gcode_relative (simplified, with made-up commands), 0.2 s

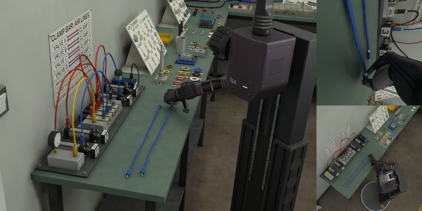R 46 -494 23, -55 -50 -67, 69 -73 -2, 1, tips 13 29 104, 14 49 105, 5 37 60, -8 34 53, -18 33 48. Base. Camera 1131 990 924, -50 -74 -45, -84 55 3

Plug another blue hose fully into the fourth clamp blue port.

G91 G1 X-0.2 Y-0.1 Z2.0 A0.0 B0.0 C0.0 S0.0
M100 (thumb) -1.4 -11.8 8.0
M100 (index) -2.6 11.3 9.0
M100 (middle) 0.0 0.1 -1.7
M100 (ring) 0.0 0.0 -0.9
M100 (little) 0.4 -0.1 -1.1
